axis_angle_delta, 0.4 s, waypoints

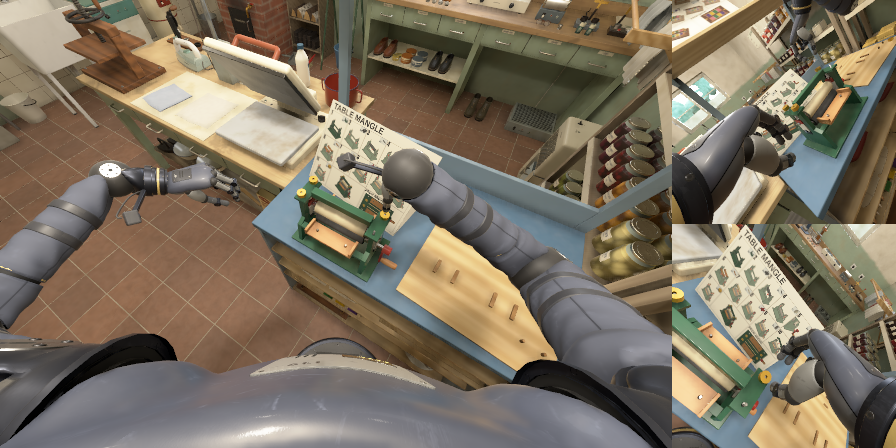R 477 -102 285, 0 0 -100, 96 -29 0, 36, tips 15 21 124, 24 72 126, 6 72 126, -10 41 62, -22 40 56. L 481 301 250, 17 -40 -90, -37 82 -43, 20, tips 15 -30 125, 24 -64 126, 7 -64 126, -10 -40 66, -22 -39 59. Base. Camera 119 4 746, 52 3 -85, 6 -100 0

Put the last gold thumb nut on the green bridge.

right position: -0.1 0.0 0.1; rotation: 0.61 0.78 0.11 0.4; gripper: 3.6; thumb: 0.0 0.0 0.0; index: 0.0 0.0 0.0; middle: 0.0 0.1 0.0; ring: 0.0 0.0 0.3; little: 0.0 0.0 0.3
left position: -0.1 0.0 0.1; gripper: 2.0; thumb: 0.0 0.1 0.0; index: 0.0 0.0 0.0; middle: 0.0 0.0 0.0; ring: 0.0 0.0 -0.1; little: 0.0 0.0 0.0
base: 0.0 0.0 0.0
